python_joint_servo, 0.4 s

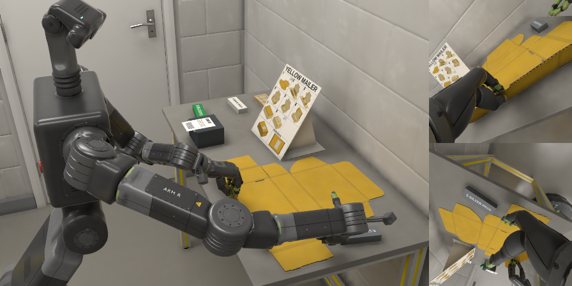R joints 67 37 -67 41 117 -72 96, 627 -252 921, 25 96 -14, -4 -14 -99, 96, tips 15 -12 123, 21 106 124, 4 106 125, -13 107 121, -28 104 102. L joints 27 15 -59 113 -15 -89 61, 431 15 855, 24 1 -97, -97 -3 -24, 0, tips 15 -38 124, 20 -50 125, 6 -50 125, -14 -49 122, -28 -49 109. Torso joints 327. Base. Camera 20 -1186 1802, 24 82 -51, 95 -30 -3
right.servo_j([1.175, 0.653, -1.163, 0.724, 2.034, -1.264, 1.669])
right.gripper.move(0.096)
right.move_thumb(0.015, -0.012, 0.123)
right.move_index(0.021, 0.106, 0.124)
right.move_middle(0.004, 0.106, 0.125)
right.move_ring(-0.013, 0.107, 0.121)
right.move_little(-0.028, 0.104, 0.102)
left.servo_j([0.472, 0.259, -1.034, 1.980, -0.261, -1.556, 1.059])
left.gripper.move(0.000)
left.move_thumb(0.015, -0.038, 0.124)
left.move_index(0.020, -0.050, 0.125)
left.move_middle(0.006, -0.050, 0.125)
left.move_ring(-0.014, -0.049, 0.122)
left.move_little(-0.028, -0.049, 0.109)
torso.move(0.327)
base.move(0.000, 0.000, 0.000)

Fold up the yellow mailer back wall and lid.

right.move_ring(-0.013, 0.107, 0.122)
right.move_little(-0.028, 0.105, 0.103)
left.servo_j([0.466, 0.259, -1.035, 1.989, -0.266, -1.564, 1.061])
left.move_thumb(0.019, -0.069, 0.107)
left.move_index(0.019, -0.033, 0.117)
left.move_middle(0.005, -0.041, 0.121)
left.move_ring(-0.012, -0.043, 0.119)
